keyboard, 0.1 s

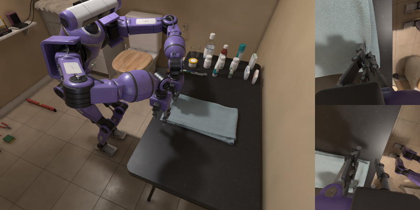R 16 739 615, 0 100 0, -92 0 38, 50. L 109 787 808, 6 100 -3, -92 6 38, 3. Camera 833, 0 72 69, 100 0 0

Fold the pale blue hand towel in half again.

L> a2 r1 w1 z29
